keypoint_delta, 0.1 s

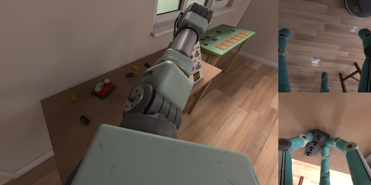R 101 624 464, 0 100 0, 84 0 54, 23, tips 0 -35 147, 10 7 147, -10 7 147. L -157 317 -667, 0 100 0, 21 0 98, 142, tips 0 82 147, 71 -41 147, -71 -41 147. Base. Head -78 47. Camera 1402, 0 73 68, 100 0 0

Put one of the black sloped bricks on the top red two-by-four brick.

R500501500514499509485499491t500507499i497497498m506494497 L500500500 B500500500
